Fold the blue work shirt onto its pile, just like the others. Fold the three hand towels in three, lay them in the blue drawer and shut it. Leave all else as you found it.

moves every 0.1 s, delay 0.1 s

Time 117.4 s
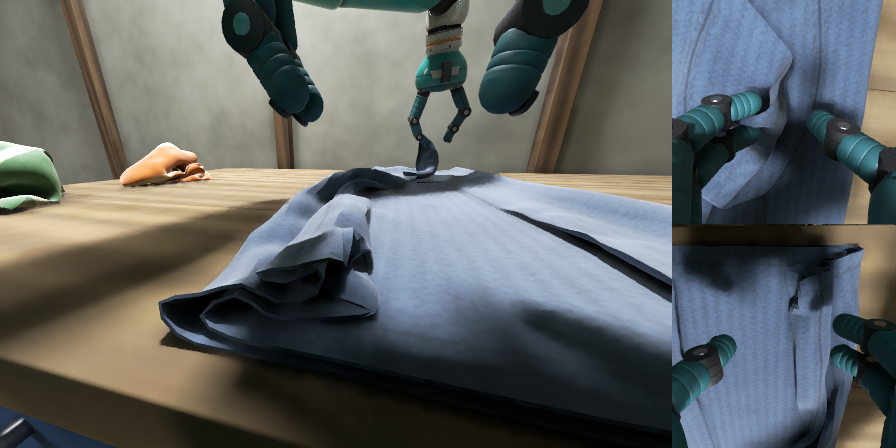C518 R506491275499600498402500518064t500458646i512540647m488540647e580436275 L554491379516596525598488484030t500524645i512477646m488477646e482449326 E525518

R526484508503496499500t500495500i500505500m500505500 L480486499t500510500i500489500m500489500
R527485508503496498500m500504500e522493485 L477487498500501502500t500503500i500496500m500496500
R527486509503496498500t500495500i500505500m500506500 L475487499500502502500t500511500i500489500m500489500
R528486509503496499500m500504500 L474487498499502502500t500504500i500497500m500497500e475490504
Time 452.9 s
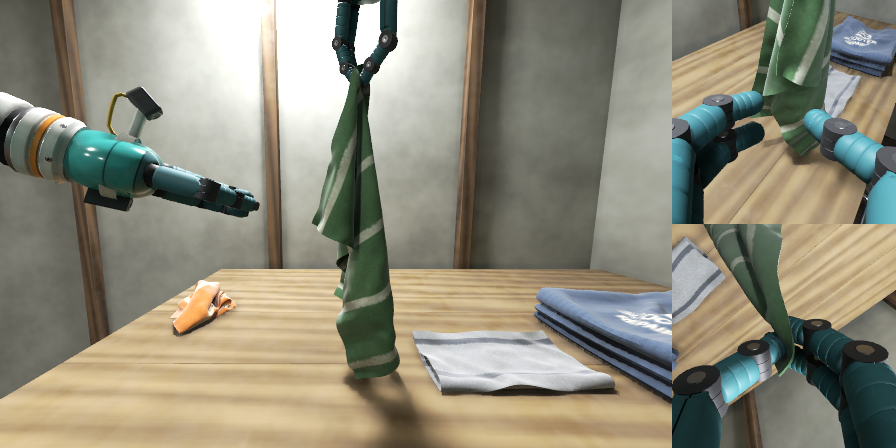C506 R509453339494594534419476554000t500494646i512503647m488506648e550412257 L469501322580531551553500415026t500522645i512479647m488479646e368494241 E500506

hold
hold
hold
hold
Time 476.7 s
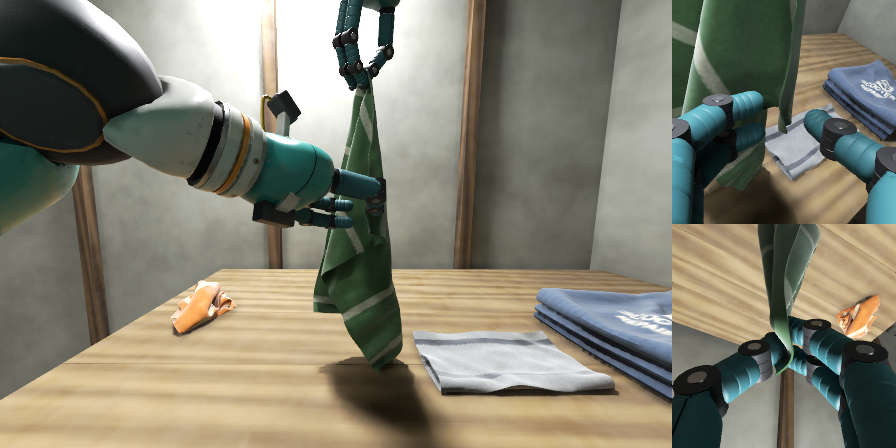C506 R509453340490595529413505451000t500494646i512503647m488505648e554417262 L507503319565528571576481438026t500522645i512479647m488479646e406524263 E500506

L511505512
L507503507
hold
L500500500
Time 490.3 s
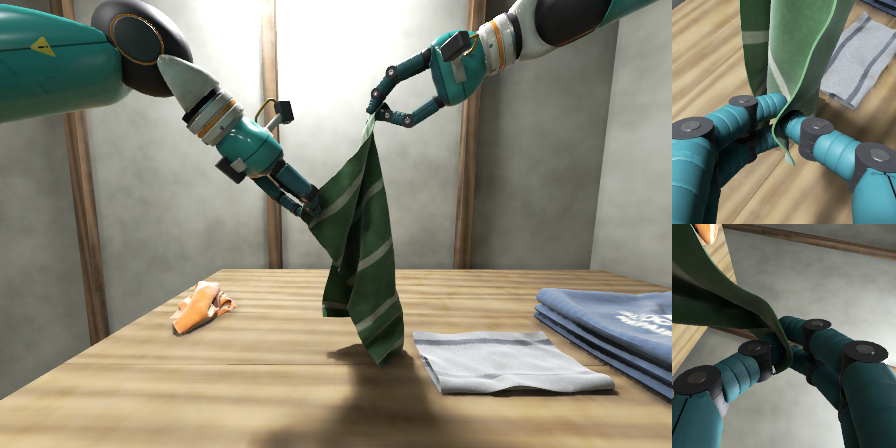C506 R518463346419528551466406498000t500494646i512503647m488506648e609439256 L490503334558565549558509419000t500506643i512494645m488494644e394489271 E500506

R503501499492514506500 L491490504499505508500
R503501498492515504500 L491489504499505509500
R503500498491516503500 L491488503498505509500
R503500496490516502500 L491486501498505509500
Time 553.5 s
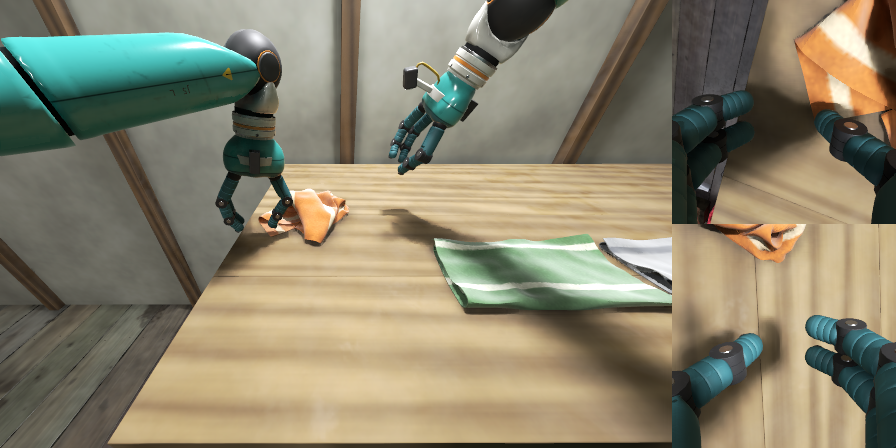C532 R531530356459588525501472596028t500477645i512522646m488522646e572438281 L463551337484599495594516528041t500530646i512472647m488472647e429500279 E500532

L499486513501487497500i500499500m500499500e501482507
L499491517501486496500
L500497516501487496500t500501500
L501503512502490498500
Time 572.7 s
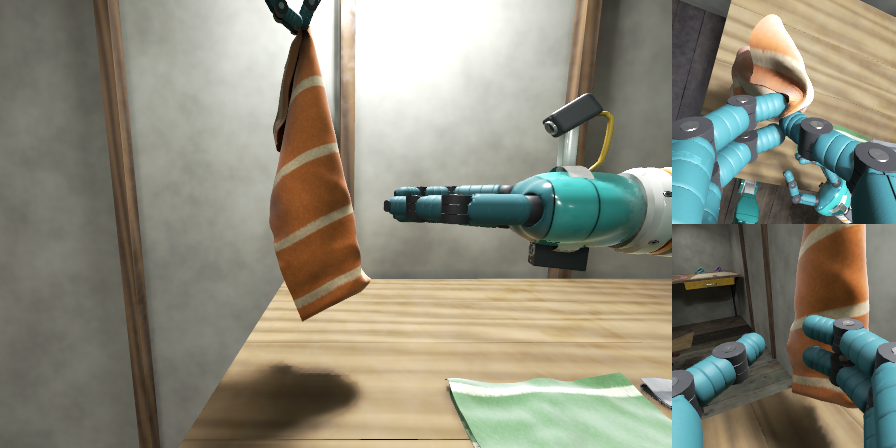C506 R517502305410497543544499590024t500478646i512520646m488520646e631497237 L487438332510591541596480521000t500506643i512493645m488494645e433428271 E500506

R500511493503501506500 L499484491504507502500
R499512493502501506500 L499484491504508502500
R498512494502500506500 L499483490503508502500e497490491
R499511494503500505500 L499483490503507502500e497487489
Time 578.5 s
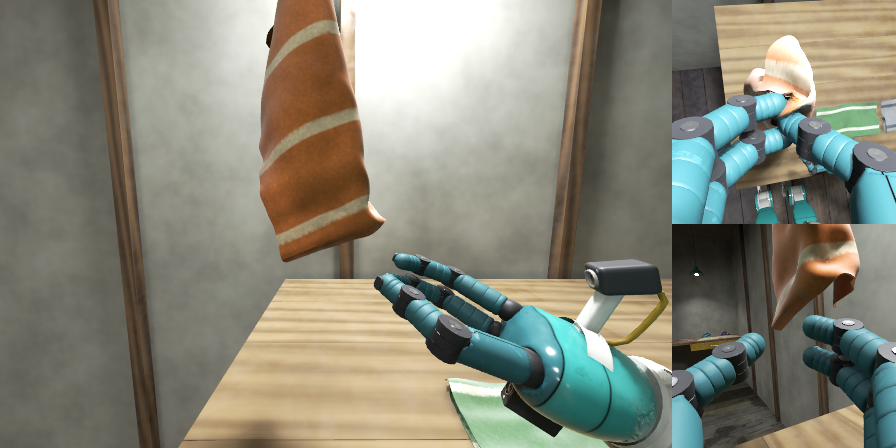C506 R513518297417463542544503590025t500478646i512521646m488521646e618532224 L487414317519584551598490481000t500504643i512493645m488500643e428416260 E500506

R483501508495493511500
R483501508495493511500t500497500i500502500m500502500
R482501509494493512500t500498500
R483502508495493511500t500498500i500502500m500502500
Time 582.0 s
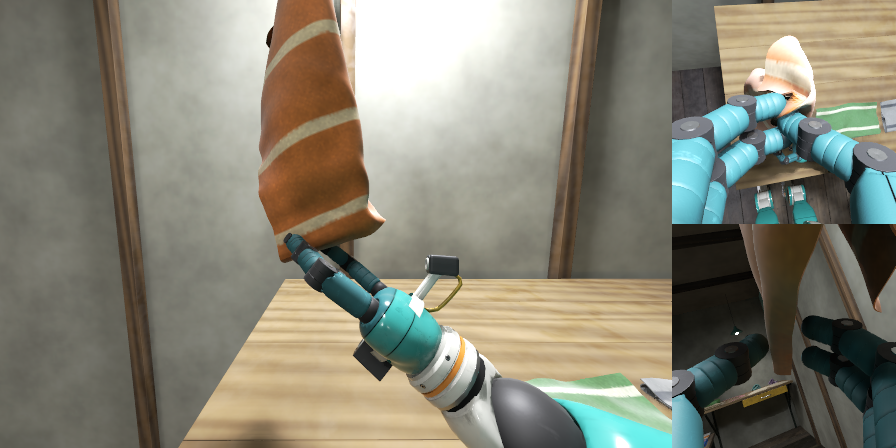C506 R491512308424444534522527594021t500481645i512519646m488519646e595541243 L487414317519584551598490481000t500504643i512493645m488500643e428416260 E500506

Ri500499500m500499500
Rt500506498i500496499m500495499
Rt500505500i500495500m500495500
hold
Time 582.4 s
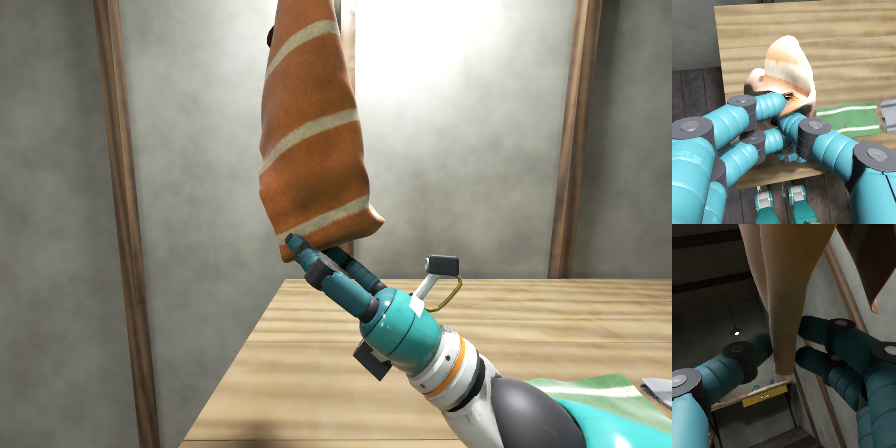C506 R491512308424444534522527594013t500485645i512516646m488515646e596541243 L486414317519584551598490481000t500504643i512493645m488500643e428416260 E500506

hold
Rt500502499m500498499
Rt500507497i500495498m500494498
Rt500511495i500491496m500491496
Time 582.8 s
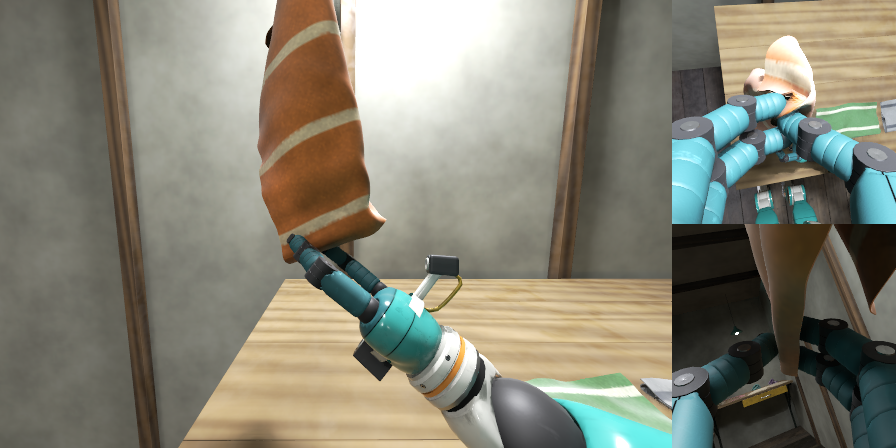C506 R491512308424444534522527594004t500489645i512512646m488510646e596541243 L486414317519584551598490481000t500504643i512493645m488500643e428416260 E500506

Rt500510496m500492497
Rt500507497i500494498m500493498
hold
Rt500507497i500495498m500493497
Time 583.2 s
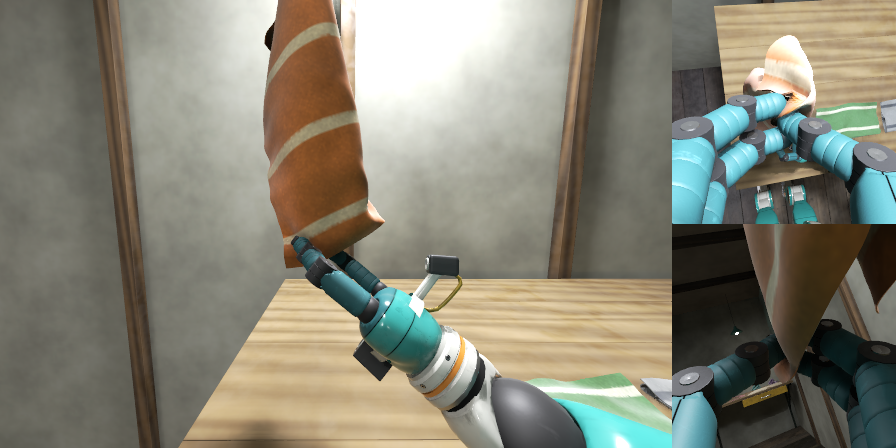C506 R491512308424444534522527594000t500495643i512507645m488507645e596541243 L486414317519584551598490481000t500504643i512493645m488500643e428416260 E500506

Ri500495498m500493497
hold
Ri500494498
hold
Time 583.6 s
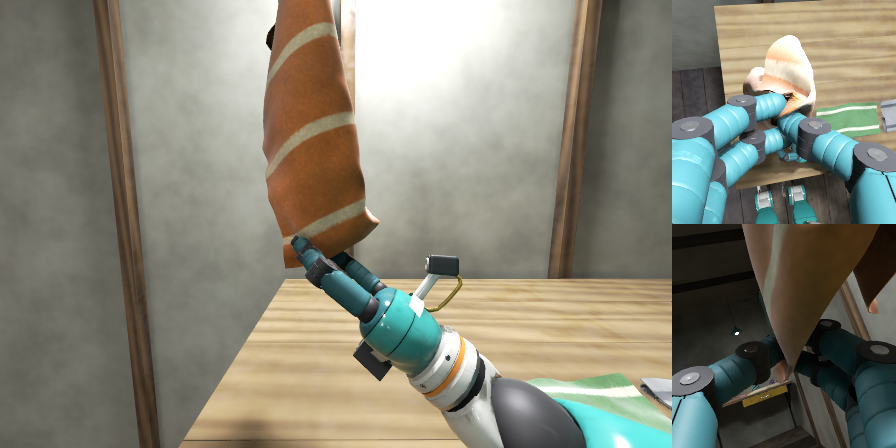C506 R491512308424444534522527594000t500495643i512507645m488506645e596541243 L486414317519584551598490481000t500504643i512493645m488500643e428416260 E500506

hold
Rt500508497
hold
Rm500492497
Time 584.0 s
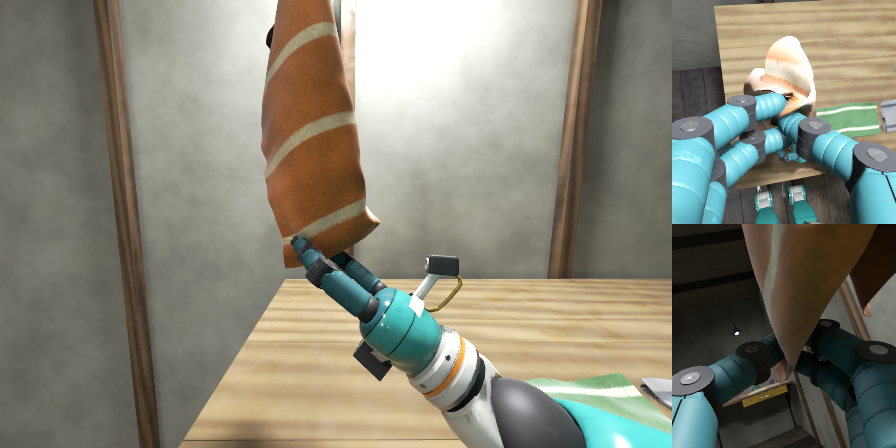C506 R491512308424444534522527594000t500495643i512506645m488507646e596541243 L487414317519584551598490481000t500504643i512493645m488500643e428416260 E500506

hold
Rt500508496i500493497
hold
hold
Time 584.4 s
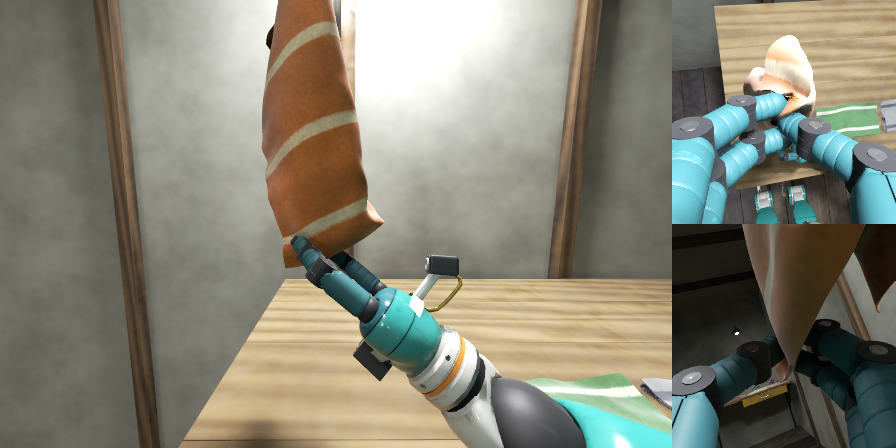C506 R491512308424444534522527594000t500495643i512507645m488507646e596541243 L486414317519584551598490481000t500504643i512493645m488500643e428416260 E500506

hold
hold
hold
hold
hold
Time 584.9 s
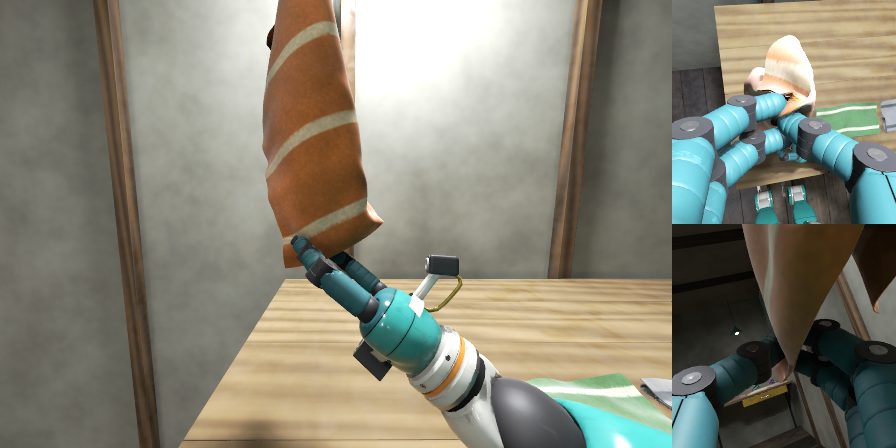C506 R491512308424444534522527594000t500495643i512507645m488507646e596541243 L486414317519584551598490481000t500504643i512493645m488500643e428416260 E500506

hold
hold
hold
hold
R501498501502501497500 L497500500500501500500
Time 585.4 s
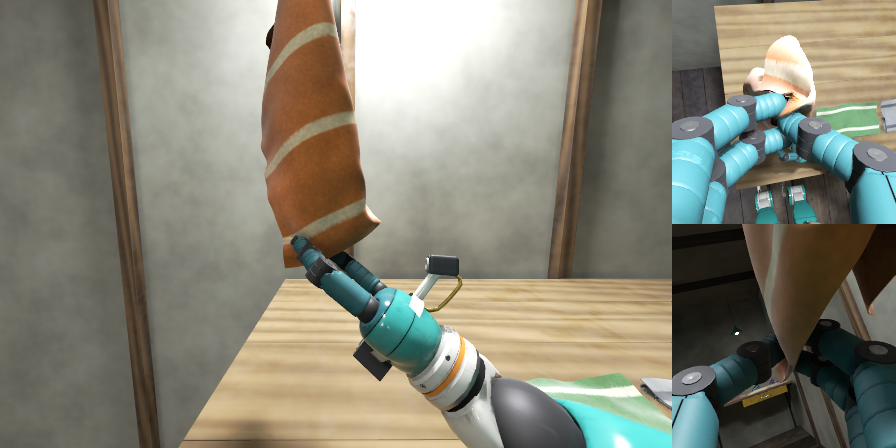C506 R491512308424444534522527594000t500495643i512507645m488507646e596541243 L486414317519584551598490481000t500504643i512493645m488500643e428416260 E500506

R502496503504502493500 L494501500501502500500
R503495504506503489500 L491503500502502499500
R504494504507503486500 L490504501503503498500
R505492505508503485500 L489505501503503498500
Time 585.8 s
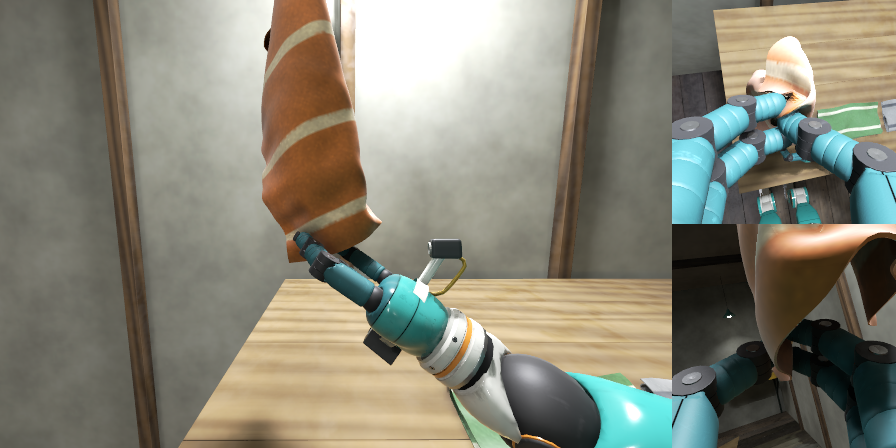C506 R492511309419452533528518594000t500495643i512507645m488507646e599538245 L484415317521582553597489478000t500504643i512493645m488500643e425417261 E500506

R504492506508504485500 L489505500502503499500
R504492506509504485500 L489506500502503499500
R504492505509503486500 L489506500502503499500
R504493505509503486500 L488507500503503498500
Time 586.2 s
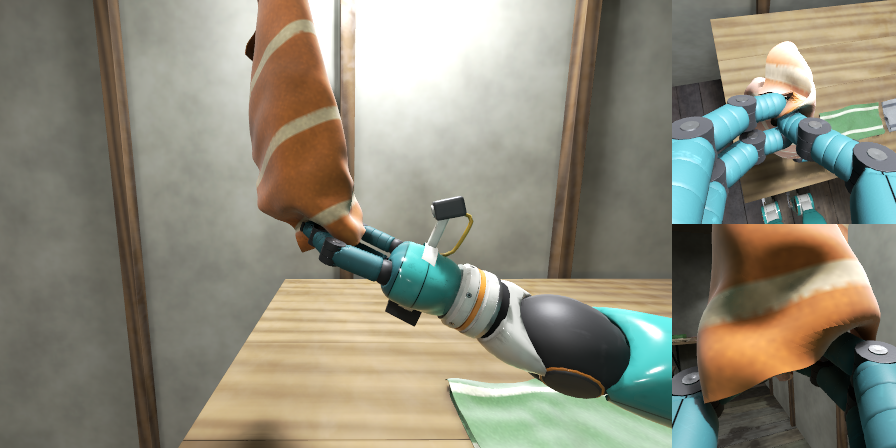C506 R494508312412467533535498593000t500495643i512506645m488507646e606528249 L479417317525580555596489473000t500504643i512493645m488500643e416421261 E500506

R504492506509503486500 L488507500503504498500
R504492505509503486500 L489507500502504499500
R504492505509503486500 L490508500502503499500
R504491505509503486500 L490509500503503498500
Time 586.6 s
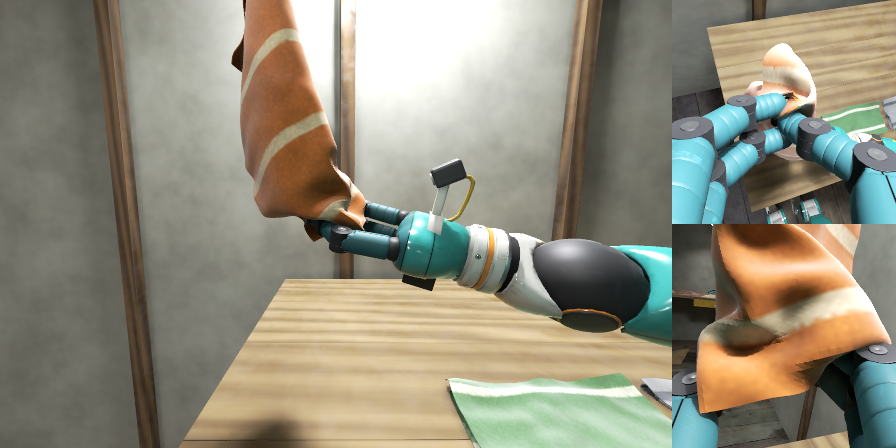C506 R496505314408482534537477590000t500495643i512506645m488507646e612516253 L474420317530577556594488467000t500504643i512493645m488500643e408425260 E500506

R503491505509503485500 L489508500503503498500
R503491505510503485500 L488509500502503499500
R503490505510502486500 L489510500503504499500i500511495
R504490506509502486500 L489510500503504499500
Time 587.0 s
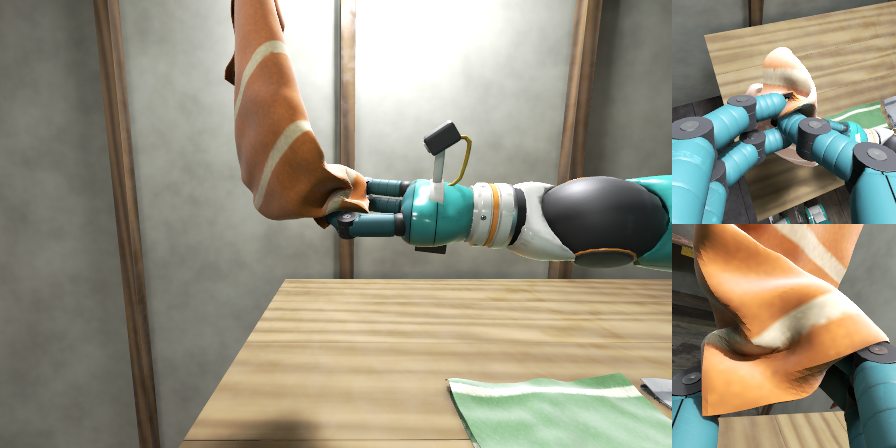C506 R497501316407497536534457584000t500495643i512506645m488506646e616502257 L469424317534574558592487463000t500504643i512493645m488500643e400430259 E500506

R504490506510502486500 L488511500503504498500
R504490506510502486500 L488512500503504498500
R504490506509502486500 L487513500503504498500
R505488506509502486500 L487514500504504498500
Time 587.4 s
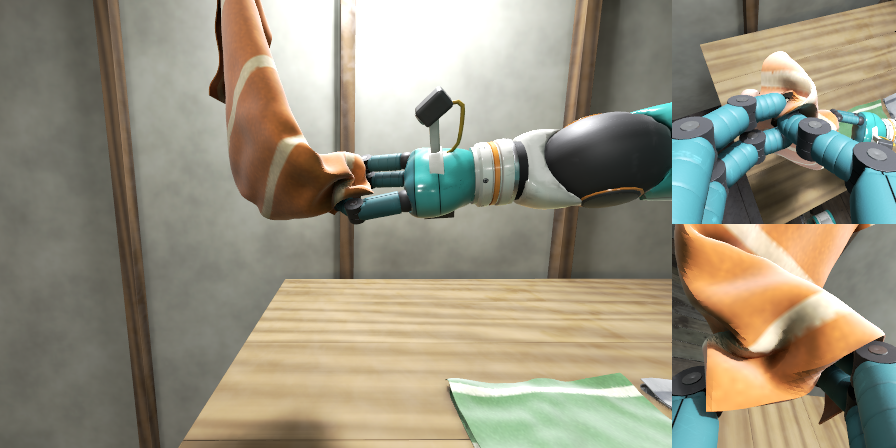C506 R499497319409511540525439575000t500495643i512506645m488506646e618484260 L464429317539570560589487456000t500504643i512493645m488500643e392436257 E500506

R504488506510501486500 L487515500504505498500
R503488505510501486500 L486516500503505498500
R504488506509501485500 L486517500503504498500
R504488506509501485500 L488518500504504498500
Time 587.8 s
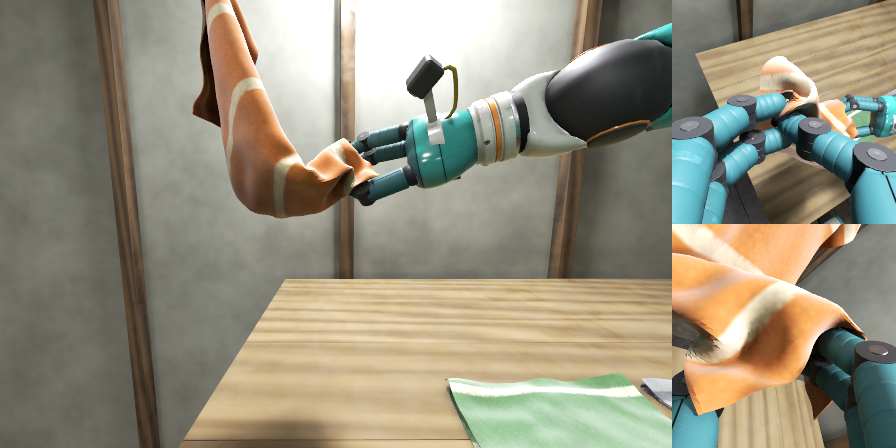C506 R501492321414524544512424564000t500495643i512506645m488506646e616465260 L459436317546565560585487450000t500504643i512493645m488500643e383443252 E500506

R504487506509501485500 L489518499504505498500
R504487505508500485500 L491519499504505498500
R503486505508500485500 L493520499504505498500
R503486505508500485500 L495521500504505498500e487509483
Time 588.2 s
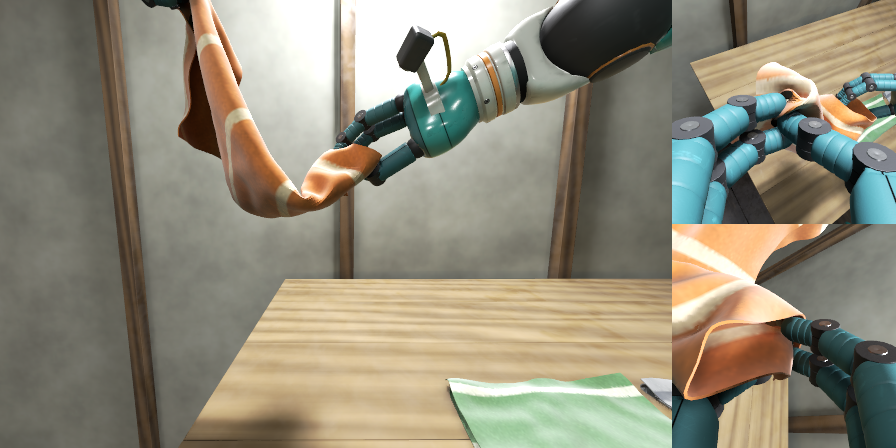C506 R503488324420535548496416555000t500495643i512506645m488506646e610444258 L455443317551560561582488444000t500504643i512493645m488500643e375449245 E500506

R503487505508499484500 L498521500504505498500
R503486505507499484500 L499521499504505498500
R502483505507499484500 L500520498504505498500
R502485504507498484500 L501524499504505498500
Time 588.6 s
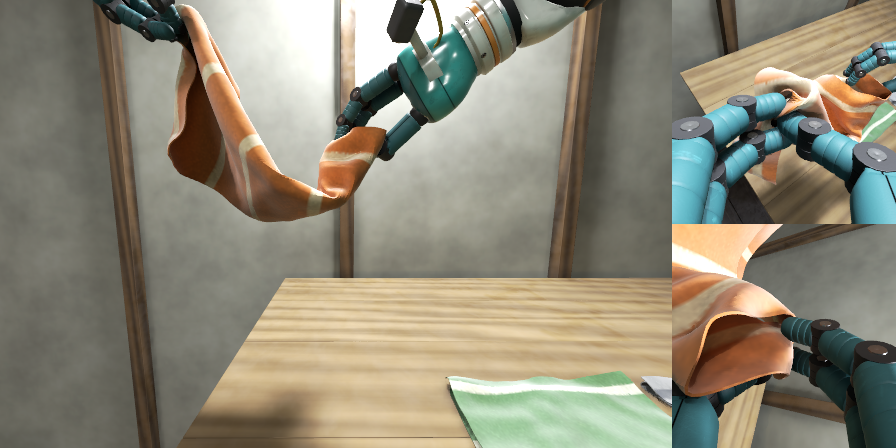C506 R505480326430548553473414543000t500496643i512506645m488506646e598423252 L454452317558554561576489436000t500504643i512493645m488500643e369453238 E500506

R502485504506498484500 L502526500504505498500
R502485504505498484500 L503526499504505498500
R501484504505497484500e463474481 L503526498504505498500
R501486503504497485500e475484487 L503524498504505498500
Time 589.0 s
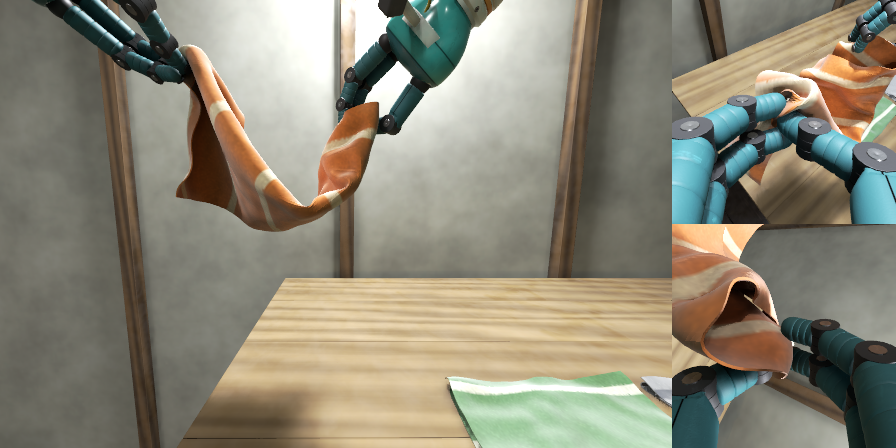C506 R506475328439558555454418535000t500496643i512506645m488506646e581406243 L455462317563549559572491431000t500504643i512493645m488500643e366456233 E500506

R502487503503498486500e482490491 L503521499504505498500
R502491504501498486500e483494495 L503524500503505498500
R501487505501497485500e481493493 L503523501504505497500
R500485504501497483500e480493494 L504523499505505498500
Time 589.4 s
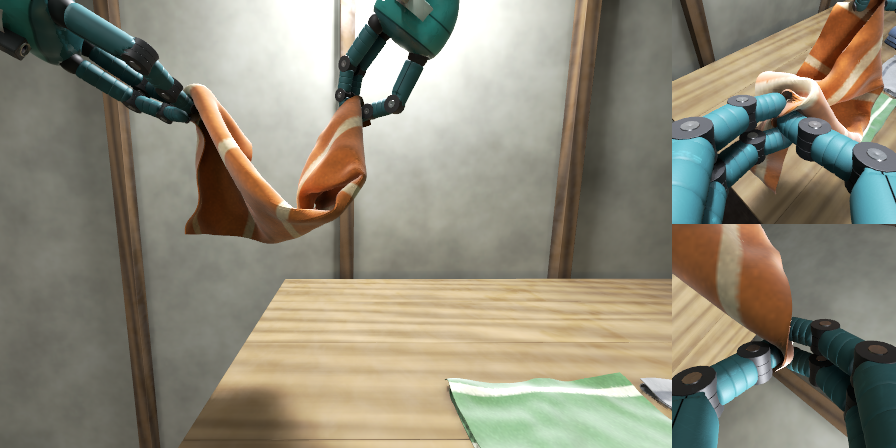C506 R507469330452569555434431529000t500496643i512506645m488506646e572402239 L456474316570543557565493425000t500504643i512493645m488500643e364460230 E500506

R499483502501496483500e482495496 L505522498504504498500
R500486502499496484500e484499501 L507524498503503498500
R500490503497496484500e486503508 L508527499502503499500
R499484503496495484500e488503509 L509522499503503499500
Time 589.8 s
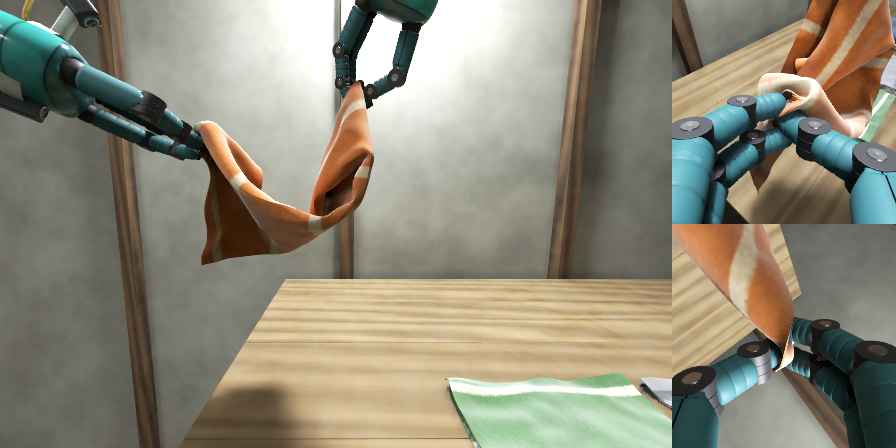C506 R508463331468579552417450525000t500496643i512506645m488506646e564400238 L459485316575538555561496421000t500504643i512493645m488500643e363464230 E500506

R499484502495495484500e488506513 L511522497503504499500
R500487502493495485500e488510518 L513525497503504499500
R500491504491494486500e487514524 L514527498502503498500
R499484503492494489500e487512519 L514518498504503498500
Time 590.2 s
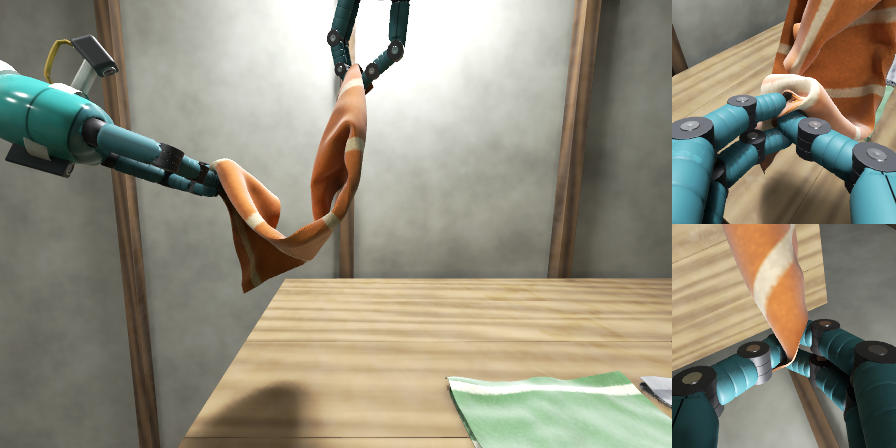C506 R508457332484589542406473521000t500496643i512506645m488506646e559403245 L464495314578534552556498417000t500504643i512493645m488500643e364470233 E500506

R500490501493496492500e488511517 L511516497502503499500
R501499501494498495500 L507513498
L503501500
L501503499500500500500
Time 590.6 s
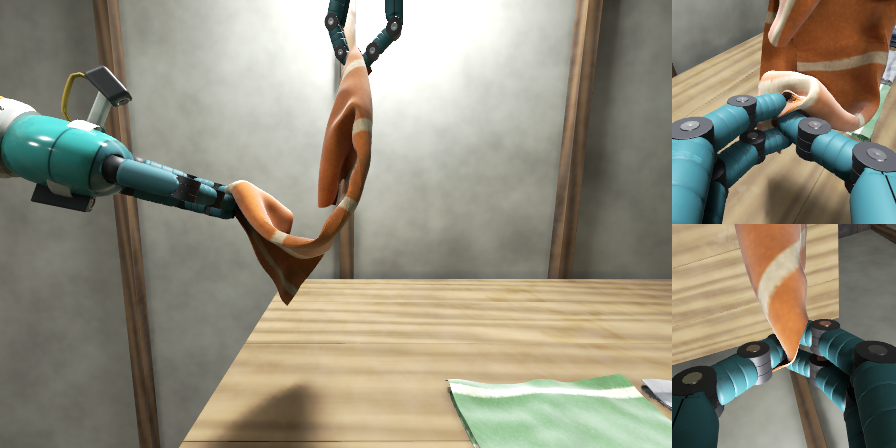C506 R508453332491594534403485517000t500496643i512506645m488506646e555408251 L468501313580531551553500415000t500504643i512493645m488500643e365475235 E500506

hold
hold
L500500500
Lt500490495
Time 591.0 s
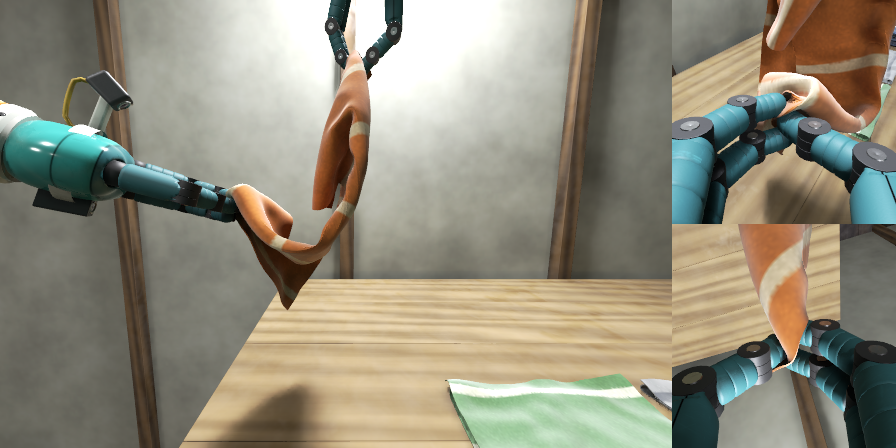C506 R508454332491594533403485518000t500496643i512506645m488506646e554408251 L468501313580531551553500415000t500504643i512493645m488500643e365475236 E500506

Lt500494497i500507497m500501499
Lt500503501i500499500m500493502
Lt500511502i500493501m500487503
Lt500512503i500492501m500487503
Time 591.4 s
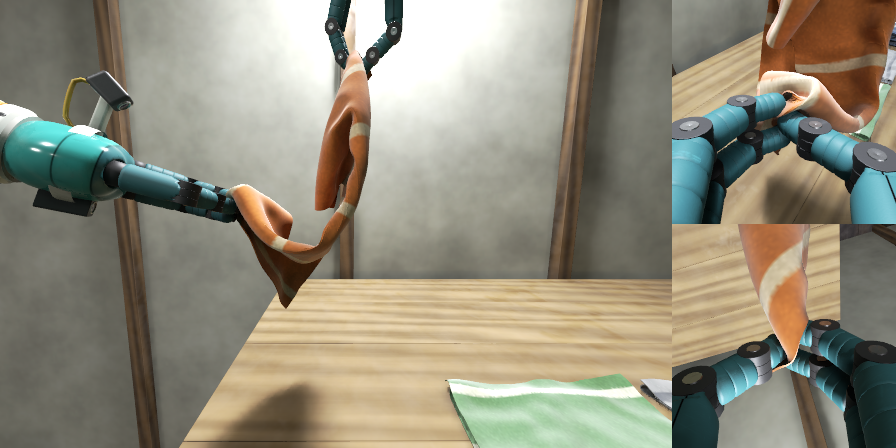C506 R508454332491594533403485518000t500496643i512506645m488506646e554408251 L468502313580531551553500415000t500505643i512492646m488496644e365475236 E500506

Lt500511502i500492501
Lt500504501i500496501
Li500499500
Lt500503500i500496500m500496500
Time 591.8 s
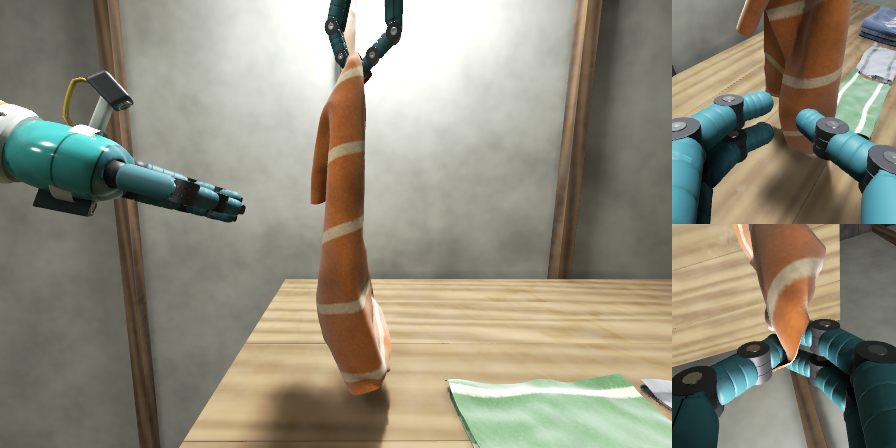C506 R508454332491594533403485518000t500496643i512506645m488506646e554408251 L468501313580531551553500415015t500517645i512485647m488486646e365475236 E500506

L497499498t500506500i500494500m500494500
L494498496t500505500m500494500
L491497495i500497500
L490497494
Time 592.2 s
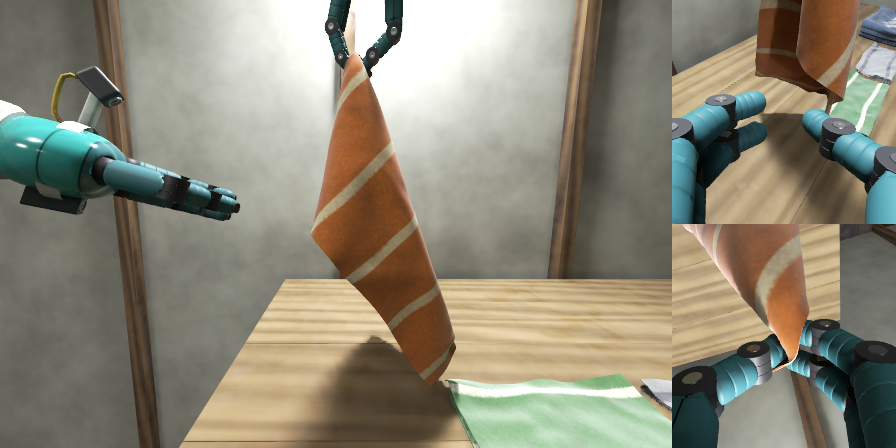C506 R508454332491594533403485518000t500496643i512506645m488506646e554408251 L467501312580531551553500416025t500521645i512480647m488480646e364475234 E500506

L492497494
L494498496
L497499498
hold
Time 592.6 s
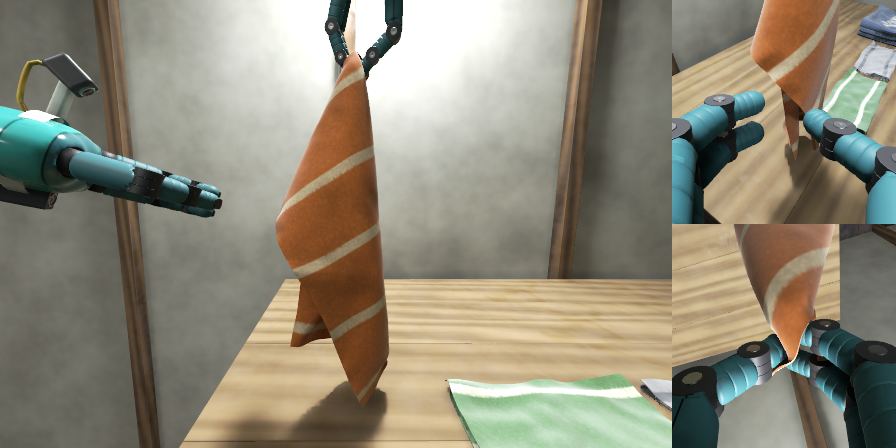C506 R508454332491594533403485518000t500496643i512506645m488506646e554408251 L463500310580531551553500415026t500522645i512479647m488479647e362475230 E500506

hold
hold
hold
hold
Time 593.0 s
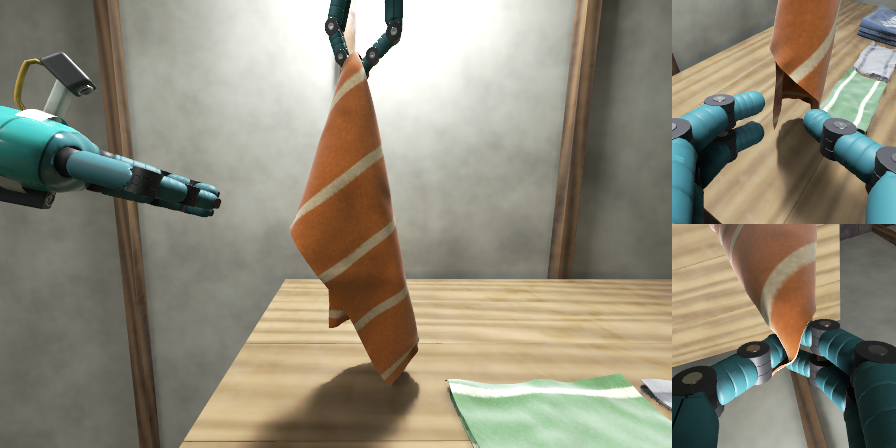C506 R508454332491594533403485518000t500496643i512506645m488506646e554408251 L463500310580531551553500415026t500522645i512479647m488479647e362475229 E500506

hold
hold
hold
hold
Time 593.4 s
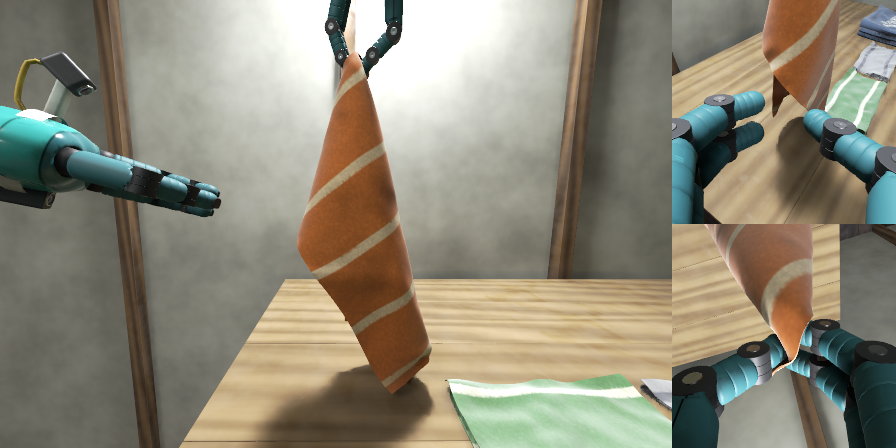C506 R508454332491594533403485518000t500496643i512506645m488506646e554408251 L463500310580531551553500415026t500522645i512479647m488479647e362475229 E500506

hold
hold
hold
hold
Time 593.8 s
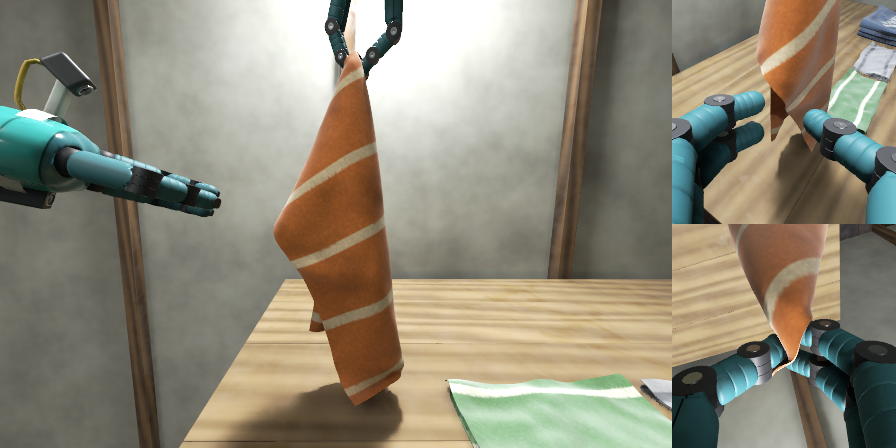C506 R508454332491594533403485518000t500496643i512506645m488506646e554408251 L463500310580531551553500415026t500522645i512479647m488479647e362475229 E500506

hold
hold
hold
hold
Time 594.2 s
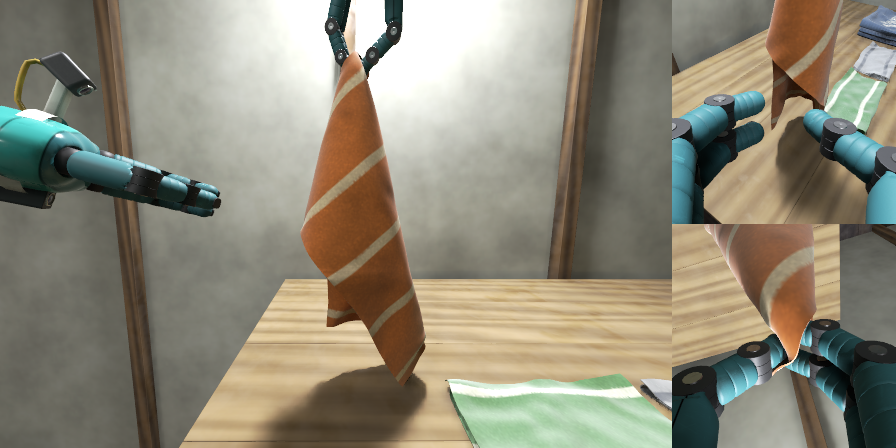C506 R508454332491594533403485518000t500496643i512506645m488506646e554408251 L463500310580531551553500415026t500522645i512479647m488479647e362475229 E500506

hold
hold
hold
hold
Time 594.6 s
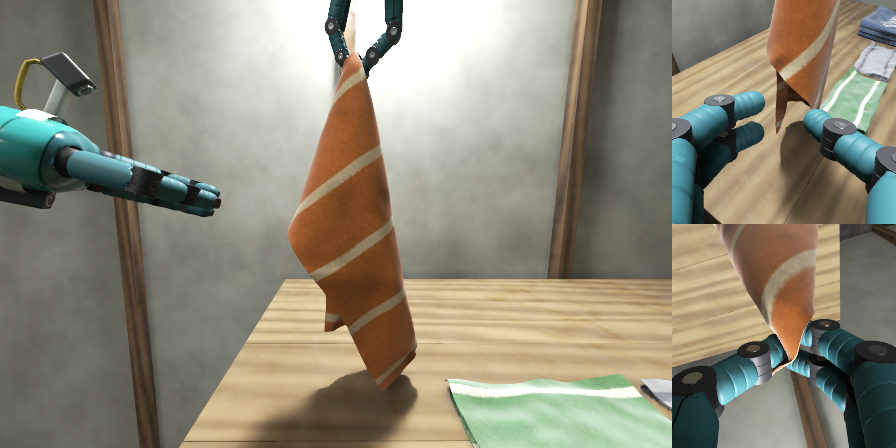C506 R508454332491594533403485518000t500496643i512506645m488506646e554408251 L463500310580531551553500415026t500522645i512479647m488479647e362475229 E500506

hold
hold
hold
hold
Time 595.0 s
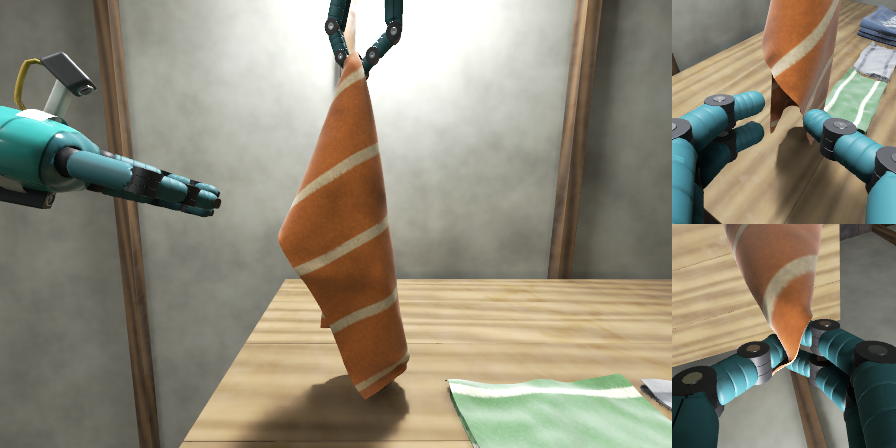C506 R508454332491594533403485518000t500496643i512506645m488506646e554408251 L463500310580531551553500415026t500522645i512479647m488479647e362475229 E500506

hold
hold
hold
hold
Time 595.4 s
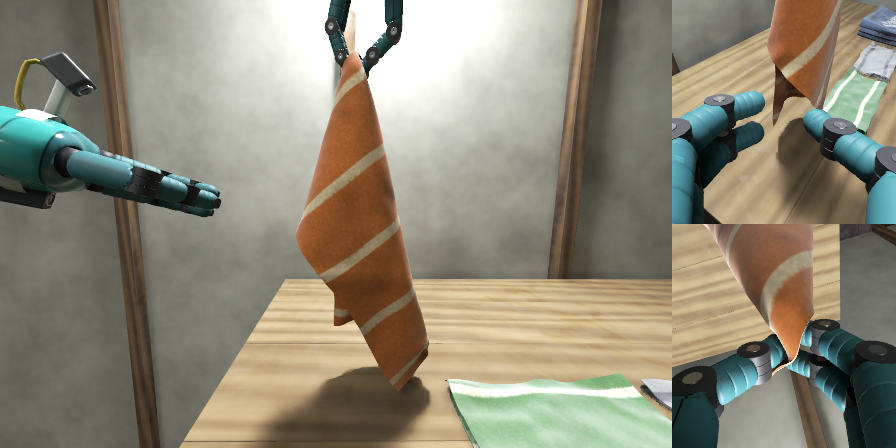C506 R508454332491594533403485518000t500496643i512506645m488506646e554408251 L463500310580531551553500415026t500522645i512479647m488479647e362475229 E500506

hold
hold
hold
hold
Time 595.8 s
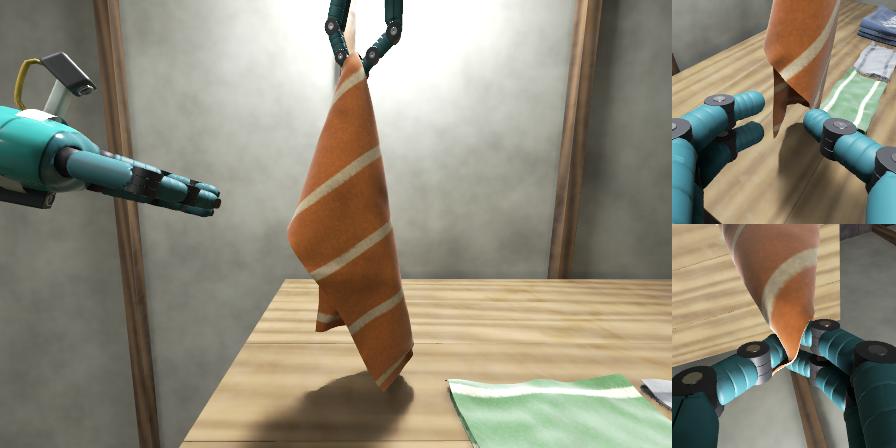C506 R508454332491594533403485518000t500496643i512506645m488506646e554408251 L463500310580531551553500415026t500522645i512479647m488479647e362475229 E500506

Re506503504
Re512507510
Re515510513
Re514510512
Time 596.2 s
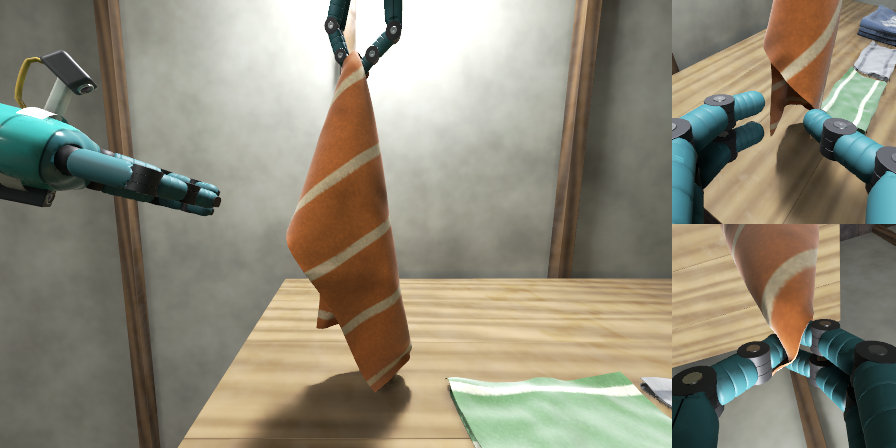C506 R508454332491594533403485518000t500496643i512506645m488506646e557409254 L463499310580531551553500415026t500522645i512479647m488479647e362474230 E500506

Re513512513 Le501500500
Re512514514
Re510513512
Re508517516
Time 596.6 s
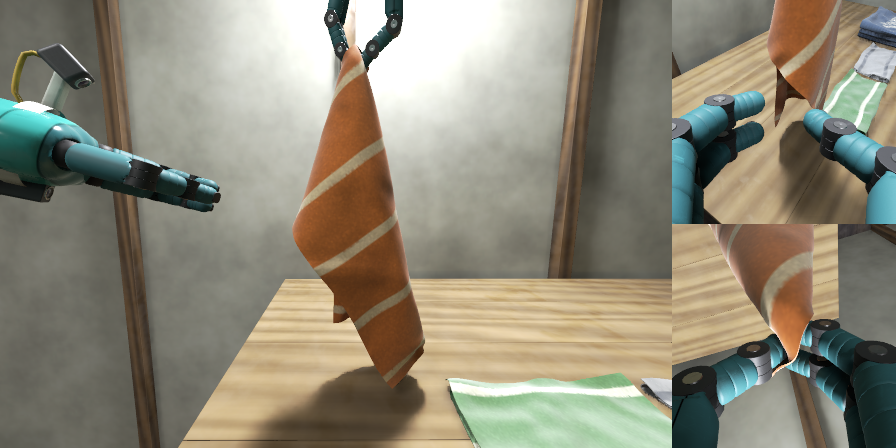C506 R508453332491594533403485517000t500496643i512506645m488506646e563414259 L463499310580531551553500415026t500522645i512479647m488479647e362474229 E500506

R499500500500499500500e508515514
Re507516514 L499499500
R500501500e505518514
Re503517512
